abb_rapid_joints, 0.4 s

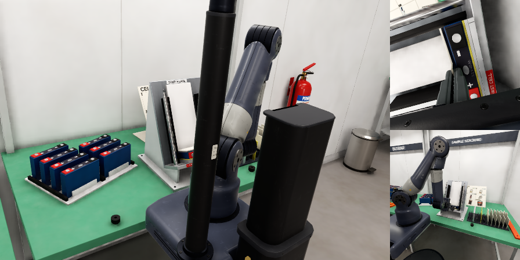R joints 67 45 135 115 64 -89, 343 -198 147, 90 -3 -43, -43 2 -90, 2. Torso joints 506. Base. Camera -506 548 704, 71 -58 -40, -60 -80 8
MoveAbsJ [66.8,44.7,134.7,114.7,64.1,-89.1], vmax, fine, tool0;
g_MoveTo 1.8;
Set_torso [505.6];
Set_base [0.0,0.0,0.0];

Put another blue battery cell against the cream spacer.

MoveAbsJ [67.0,44.7,134.8,114.5,64.2,-89.2], vmax, fine, tool0;
g_MoveTo 9.8;
